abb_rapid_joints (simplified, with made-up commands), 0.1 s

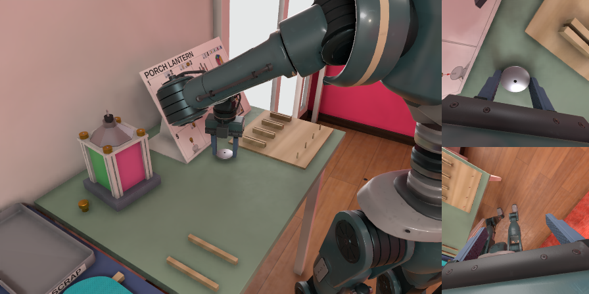R joints 92 52 -62 120 -73 115 -109, 357 -215 416, 0 0 -100, 0 -100 0, 110. L joints 30 56 -55 91 -121 73 9, 406 353 13, 0 0 -100, -36 -93 0, 53. Torso joints 488. Base. Camera -458 493 614, 82 -12 -55, -15 -99 0
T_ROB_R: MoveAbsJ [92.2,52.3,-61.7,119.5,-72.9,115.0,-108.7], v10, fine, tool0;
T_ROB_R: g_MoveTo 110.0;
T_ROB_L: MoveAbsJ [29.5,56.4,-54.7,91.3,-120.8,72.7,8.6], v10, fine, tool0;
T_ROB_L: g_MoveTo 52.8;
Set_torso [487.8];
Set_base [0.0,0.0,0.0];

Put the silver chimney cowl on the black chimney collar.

T_ROB_L: MoveAbsJ [29.8,57.0,-54.5,92.3,-120.3,73.4,9.0], v40, fine, tool0;
T_ROB_L: g_MoveTo 45.0;
